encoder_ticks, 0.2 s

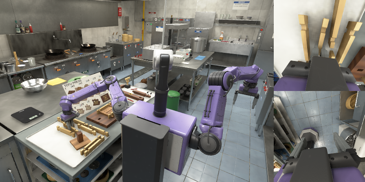R joints 153 -8 -29 77 49 -99 4, 528 -363 298, 0 0 -100, 0 -100 0, 94. L joints 112 43 -89 105 102 -84 -36, 2 666 33, -1 0 -100, 100 -8 -1, 11. Torso joints 680. Base. Camera -628 -271 805, 78 47 -42, 52 -85 2
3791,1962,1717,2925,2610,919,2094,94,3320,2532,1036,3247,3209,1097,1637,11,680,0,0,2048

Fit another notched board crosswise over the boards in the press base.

3791,1963,1716,2925,2610,920,2094,94,3327,2526,1021,3250,3205,1086,1643,0,680,0,0,2048
